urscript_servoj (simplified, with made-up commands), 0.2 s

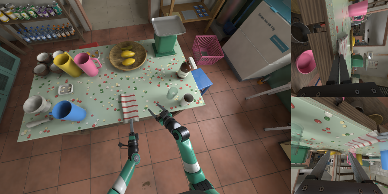R joints -4 -8 109 22 -47 -26, 413 -100 886, 77 34 -54, -40 92 0, 60. L joints -41 -7 65 -106 -39 32, 368 73 786, 96 -4 -27, 27 -1 96, 3. Torso joints 314. Base. Camera 255 -11 1525, 36 -7 -93, -19 -98 0
right: servoj([-0.0778, -0.1478, 1.9062, 0.3907, -0.8191, -0.4606])
right: rq_move(64)
left: servoj([-0.7180, -0.1233, 1.1330, -1.8448, -0.6764, 0.5613])
left: rq_move(246)
set_torso([0.314])
set_base([0.000, 0.000, 0.0000])

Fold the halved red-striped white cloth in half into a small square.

right: servoj([-0.0777, -0.1486, 1.9072, 0.3905, -0.8197, -0.4604])
left: servoj([-0.7190, -0.1245, 1.1319, -1.8410, -0.6754, 0.5606])
left: rq_move(255)
